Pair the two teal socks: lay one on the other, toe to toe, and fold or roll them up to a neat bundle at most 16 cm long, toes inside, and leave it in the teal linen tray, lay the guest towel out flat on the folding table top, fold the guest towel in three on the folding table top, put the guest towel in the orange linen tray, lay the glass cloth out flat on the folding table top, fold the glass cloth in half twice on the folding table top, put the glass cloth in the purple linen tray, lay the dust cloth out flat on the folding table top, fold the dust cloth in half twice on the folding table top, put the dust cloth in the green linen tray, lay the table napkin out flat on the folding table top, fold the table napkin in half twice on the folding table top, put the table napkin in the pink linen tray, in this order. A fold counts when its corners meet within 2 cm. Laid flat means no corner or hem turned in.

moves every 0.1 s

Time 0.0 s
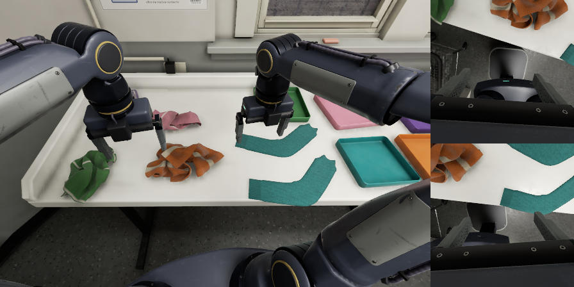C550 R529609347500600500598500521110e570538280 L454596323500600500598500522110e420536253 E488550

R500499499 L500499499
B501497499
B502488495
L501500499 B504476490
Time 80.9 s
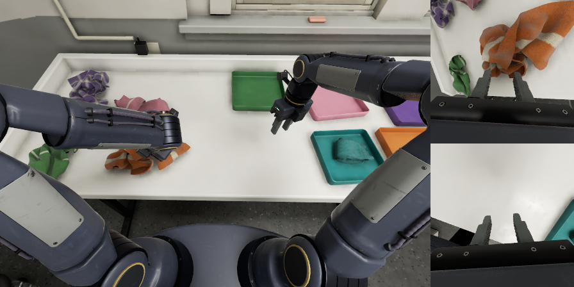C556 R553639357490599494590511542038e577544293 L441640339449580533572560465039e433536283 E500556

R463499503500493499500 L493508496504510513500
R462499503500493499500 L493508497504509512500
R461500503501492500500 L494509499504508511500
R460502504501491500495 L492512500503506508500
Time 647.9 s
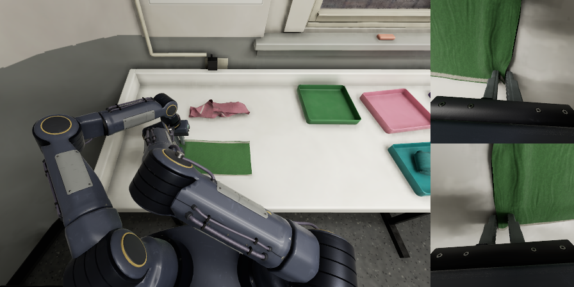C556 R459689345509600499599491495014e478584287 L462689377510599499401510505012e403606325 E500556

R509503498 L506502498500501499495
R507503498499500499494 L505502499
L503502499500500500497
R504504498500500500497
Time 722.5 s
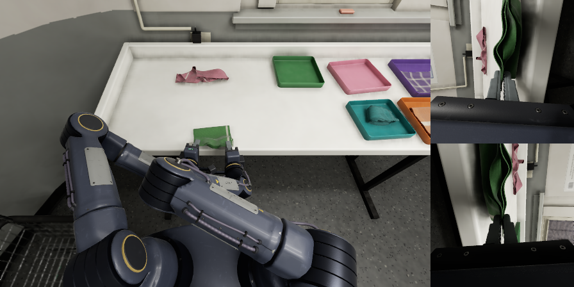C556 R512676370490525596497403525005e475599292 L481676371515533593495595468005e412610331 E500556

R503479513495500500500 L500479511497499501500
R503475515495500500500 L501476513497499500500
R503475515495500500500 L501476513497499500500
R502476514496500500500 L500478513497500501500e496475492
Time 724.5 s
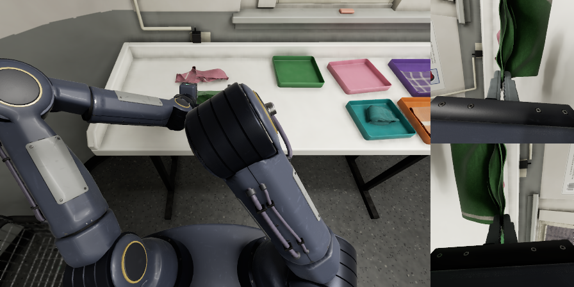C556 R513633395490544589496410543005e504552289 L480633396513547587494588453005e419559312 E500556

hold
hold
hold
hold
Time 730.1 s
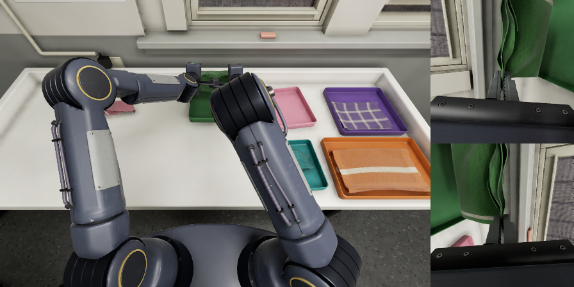C556 R515636430491539591496408539005e511565312 L482636430513543590494591458005e438565323 E500556

R501506534502500501500 L502507534502500499500e521520516
R501508536502500500500 L501508537502500499500
R501511535502500500500 L501512535502500500500
R501513532503500500500 L500514532503500500500e521530516
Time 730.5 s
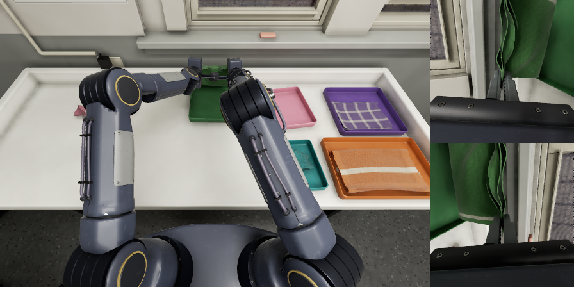C556 R515641445490537592496407537005e515576322 L482641445513540591494591460005e446575330 E500556

R501515522 L501515522e515528513
R500518513 L501517513e508525511
R500523503499500500500 L499523503498499500500e503520508
R500529497496500500500 L499530497496499501500e505518507
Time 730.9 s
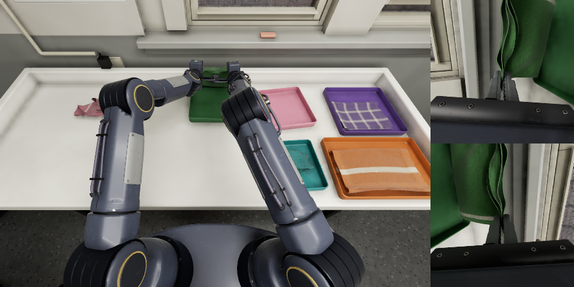C556 R515648450490536593496407536005e516586328 L482647451513540591495592461005e450584334 E500556

R501532492494500500500 L500533492494500501500e509513505
R500529489492500499500 L500530489492500501500
R500526484490500499500 L500526483490500501500
R500524480489500499500 L500524478489500502500
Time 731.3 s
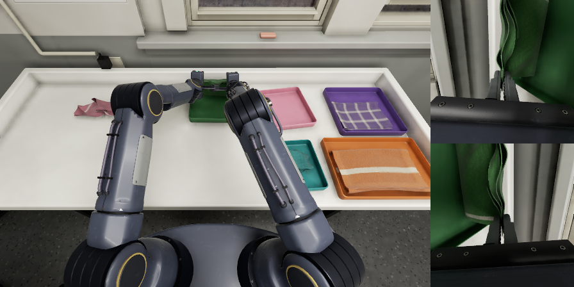C556 R515662445491548587495412548005e518589329 L483662446512551585493586449005e455587335 E500556

R500522475488500499500 L499522474488500502500
R500522471487500499500 L499522471488500502500
R500520470487500499500 L499521470487500502500
R500521470487499499500 L499522470487500502500
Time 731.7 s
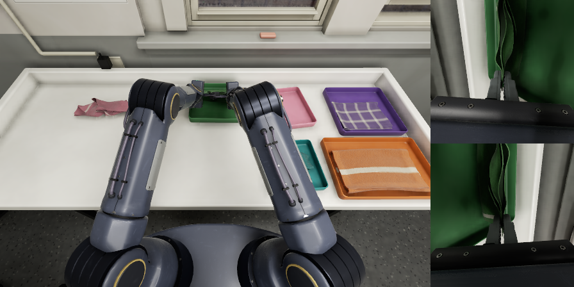C556 R515671434492562578494422562005e522583329 L483671435511565575491576435005e466583331 E500556

R499521472486499498500 L500521471486500502500
R500521473485500498500 L499521472485499503500
R500520472484500499500 L500520472484500503500
R501518474485500499500 L499519473485500503500
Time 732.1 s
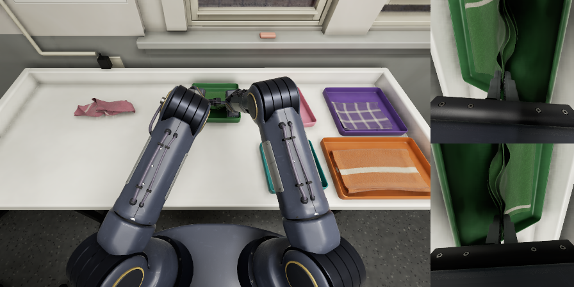C556 R515680423493577563492437577005e529580330 L483680424509580560489560421005e482585327 E500556

R500514479488500499500 L498515478488500502500
R499510484491500499500 L499510484491500502500
R499505491495500499500 L499505491
R499501496498500500500 L499502496498500500500
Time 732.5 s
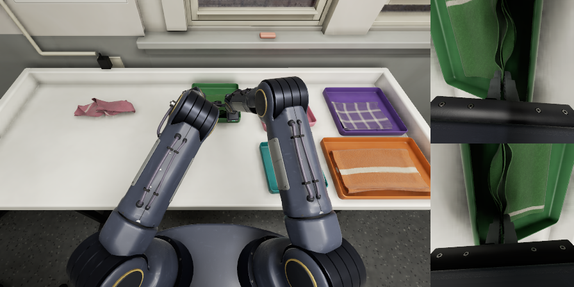C556 R515683418494584554491445583005e534580331 L482683419507586551488552415005e487587325 E500556

hold
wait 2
R500499499500500500515 L500499499500500500515
R500499501 L500499500
R500498501500500500516 L500498500500500500516
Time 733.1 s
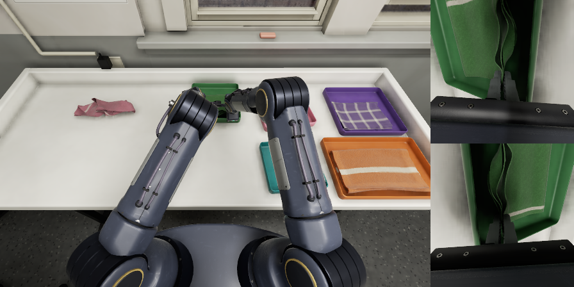C556 R514683418494584554491445583005e534580331 L483683419508586551488552415005e487587326 E500556

R500497496 L500497496
R500495491500500500515 L500495491500500500517
R500493488 L499492488
R500492487 L499491487
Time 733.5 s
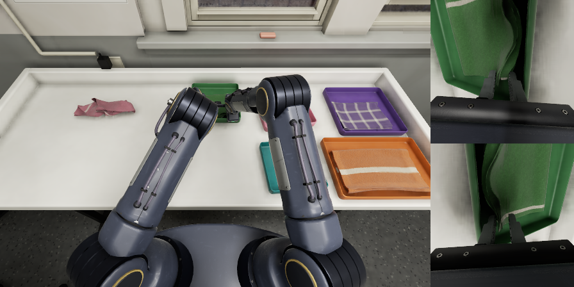C556 R515682416494584554491445583022e534578330 L483682417508586551488551415022e486583324 E500556

R500492488 L500491488
R500491489 L501491489
R500489491 L500490491
R500489492500500500505 L500489492500500500505
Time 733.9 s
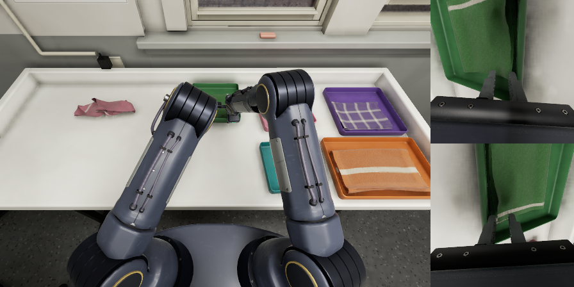C556 R515679412494584554491445583022e533573327 L483679413508586551488552415022e486578322 E500556

R500491494 L499490494
R499492495 L499492495
R499489495 L499489496500500500497
R500483495500500499497 L500484495
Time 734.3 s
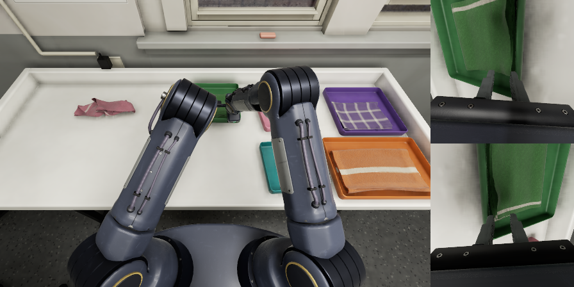C556 R514675410494584554491445583027e533569325 L482674410508586551488552415027e486574319 E500556

R500477494 L500477494
R500472493500500500500 L500473493e507489487
R500472492 L499472493e507489486
R500475493 L500475494e504489489
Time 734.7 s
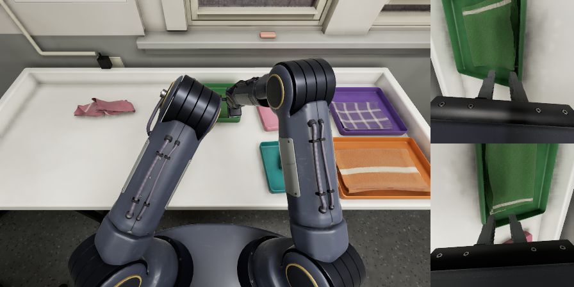C556 R515664408494584554491445583024e536562320 L482664408508586551488552415024e488568314 E500556

R499484496 L499484496e502493494
R499493498 L500494497e501498498
Le500502501
hold
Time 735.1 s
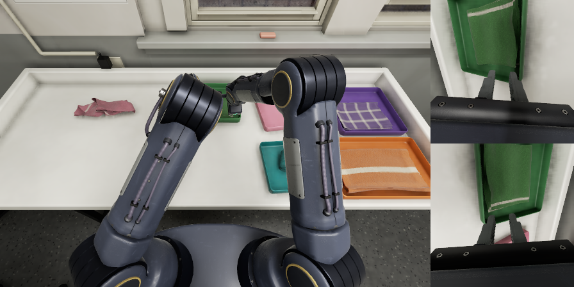C556 R515660407494584554491446583024e537559318 L482660407508586551488551415024e488566312 E500556

R500500499
R499502500498500502500
R499505502496501505500
R499508505495501508500
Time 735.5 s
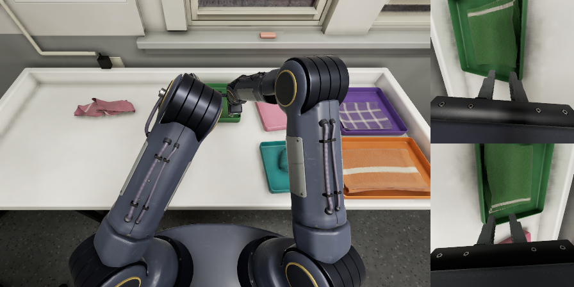C556 R514661407492585552493448585024e540561320 L482660407508586551488552415024e488566312 E500556

R497511505493501510500
R497512505493501512500
R497512505493501512500
R497511505493501511500
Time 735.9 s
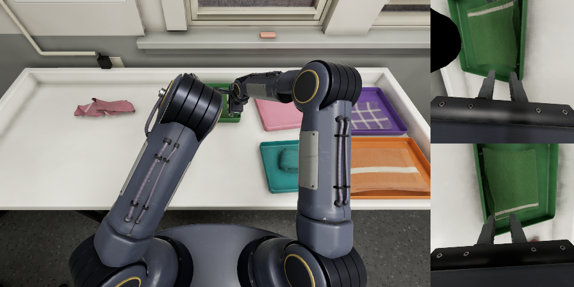C556 R513666410479588543502456590024e552568326 L482660407508586551488552415024e488566312 E500556

R496511505492501511500
R496512505492501512500
R497512505493501512500
R497512505493501511500
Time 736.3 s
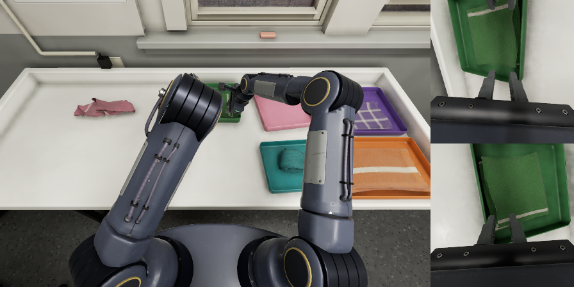C556 R512672412465588534510468594024e561579332 L482660407508586551488552415024e488566312 E500556

R497510505493501511500
R497509504494501509500 L499499499
R498506502496500506500
R498503500498500503500
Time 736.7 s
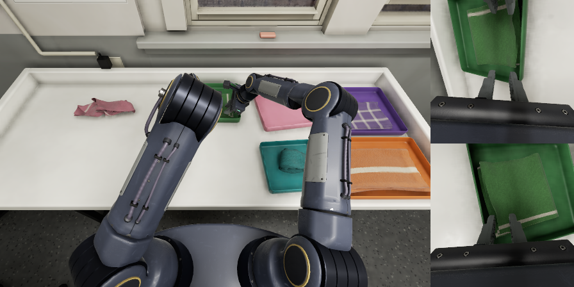C556 R511675414456585527514477596024e565589335 L482660407508586551488552415024e488566312 E500556

hold
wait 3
R499499499
R498499499
hold
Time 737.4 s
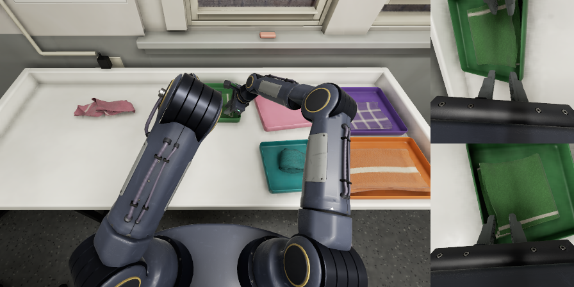C556 R510676415454585526515478596024e565589335 L482660407508586551488552415024e488566312 E500556

hold
hold
R500499501502500498500 L500499502
R500499503504499496500 L500500505501500500503
R500498505506498494500 L500501508502500500500
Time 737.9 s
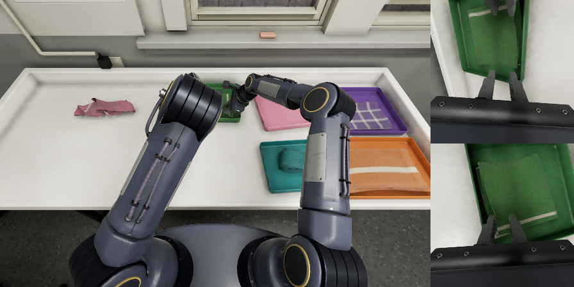C556 R510676415456585528514476596024e564589335 L482660408508586551488552415024e488567313 E500556

R500498507508498492503 L501502510502500500500
R500498508509499491500 L501502511502500500496
R499499509509499491500 L501503512503500500500
R500499510509498490500 L501505513
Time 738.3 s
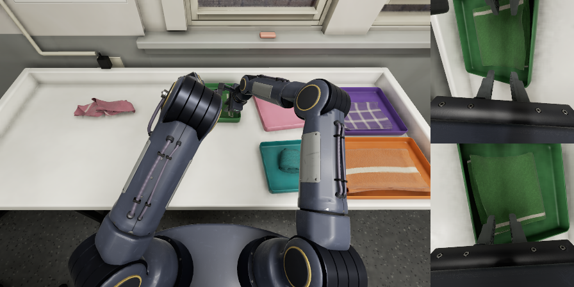C556 R511676418465586536509464593024e558586335 L483661413507584553488554417027e488570316 E500556

R500499510508498490495 L501506513503500499505
R500498510509498491500 L500507513
R500499510509498491494 L500507514503500500500
R501499510508499491504 L502507514503500500500
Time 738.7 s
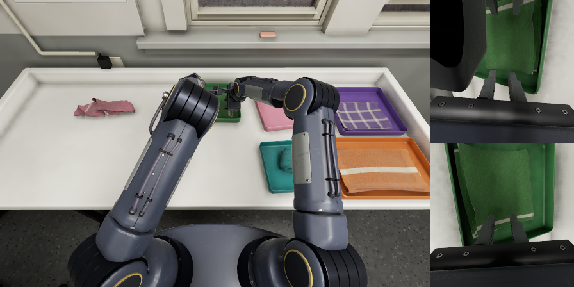C556 R511676424476585547499451587027e551584334 L483665419508582557488557419021e487575319 E500556

R501499511508499491490 L501508514
R500499511509498491500 L501509515503500499503
R500500511509498491500 L500510515
R500500511507500492503 L501509515503500500500
